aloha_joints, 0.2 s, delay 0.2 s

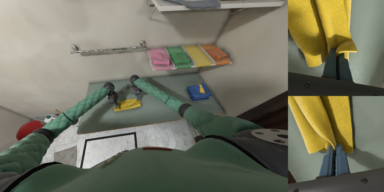R joints 34 16 -51 84 50 -113 135, 674 -34 792, -39 -7 -92, 92 6 -39, 4. L joints 31 37 -54 98 65 -98 128, 618 179 794, -36 -10 -93, -92 19 33, 3. Torso joints 855. Base. Head -9 54. Camera 135 -9 1603, 57 -9 -82, -15 -99 0
[0.544, 0.643, -0.948, 1.707, 1.135, -1.719, 2.232, 0.03, 0.588, 0.281, -0.891, 1.463, 0.869, -1.970, 2.356, 0.04, 0.855, 0.000, 0.000, 0.000, -0.151, 0.949]

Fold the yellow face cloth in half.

[0.545, 0.644, -0.950, 1.708, 1.136, -1.720, 2.224, 0.21, 0.589, 0.280, -0.888, 1.456, 0.874, -1.975, 2.353, 0.18, 0.854, 0.000, 0.000, 0.000, -0.152, 0.947]
